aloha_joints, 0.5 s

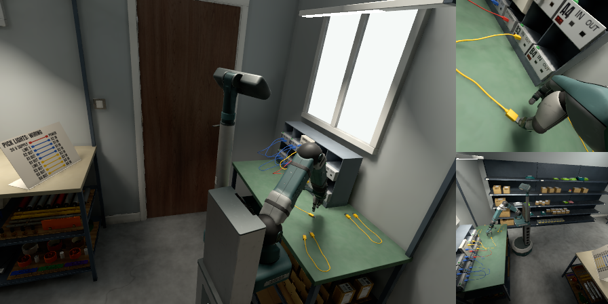R joints -22 38 103 3 3, 615 238 66, -2 2 -100, 94 33 -1, 21, tips 15 22 125, 15 72 126, 7 43 74. Torso joints 637. Base. Camera -455 -565 918, 44 80 -41, 89 -44 10
[-0.377, 0.661, 1.791, 0.056, 0.048, 0.22, 0.015, 0.022, 0.125, 0.015, 0.072, 0.126, 0.007, 0.043, 0.074, 0.637, 0.000, 0.000, 0.000]

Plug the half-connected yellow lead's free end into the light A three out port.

[-0.391, 0.724, 1.808, -0.041, 0.039, 0.22, 0.015, 0.022, 0.124, 0.015, 0.072, 0.126, 0.006, 0.043, 0.074, 0.637, 0.000, 0.000, 0.000]
